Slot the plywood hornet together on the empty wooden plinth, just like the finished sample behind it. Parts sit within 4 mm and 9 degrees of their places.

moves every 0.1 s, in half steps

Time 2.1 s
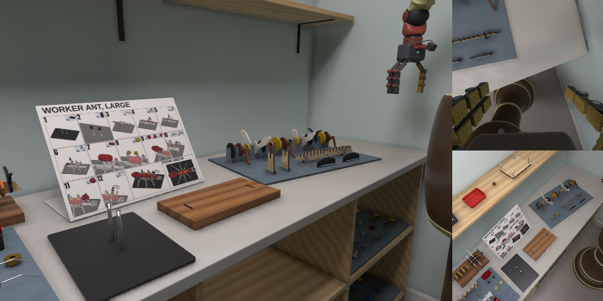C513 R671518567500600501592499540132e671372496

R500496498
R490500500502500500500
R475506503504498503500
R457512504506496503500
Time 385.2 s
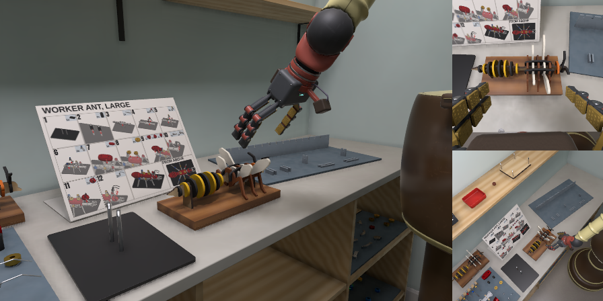C513 R519537441458579545571497570132e617404428

R504504499499506504500
R504500499500504502500
hold
hold
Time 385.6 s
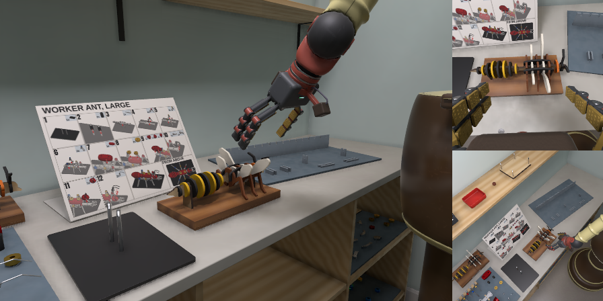C513 R519538441459578546574499568132e616405428

hold
hold
hold
hold
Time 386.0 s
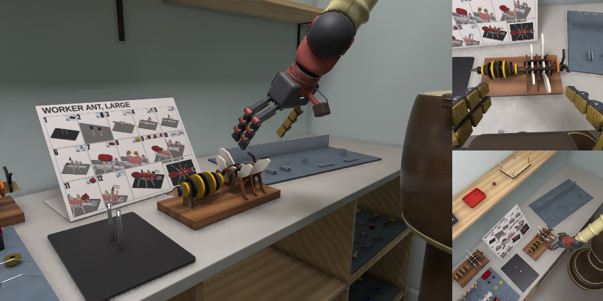C513 R519538441459578546574499568132e616405428

hold
hold
hold
hold
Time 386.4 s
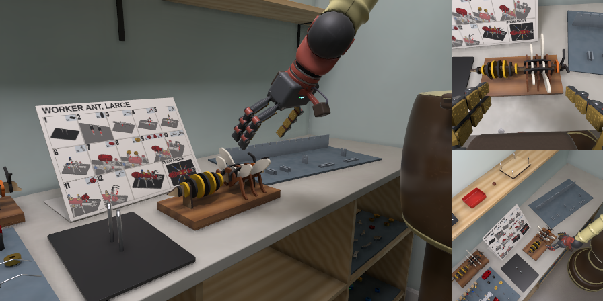C513 R519538441459578546574499568132e616405428

done
